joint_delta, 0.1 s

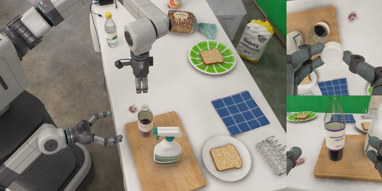R joints 28 11 -68 114 -12 -37 121, 479 211 169, 57 79 -23, 82 -58 3, 103, tips 0 -60 146, 12 60 147, -12 60 147. L joints -36 115 55 97 -73 93 154, 522 354 311, 0 0 -100, -60 80 0, 25, tips 0 20 144, 12 -22 146, -12 -22 146. Torso joints 199. Camera 843 -110 1046, -32 47 -82, 84 54 -2

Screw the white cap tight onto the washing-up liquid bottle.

R478452513439450529523494t500506501i500495500m500495500 L485542506468520487519485t500473487i500524491m500523491 T499
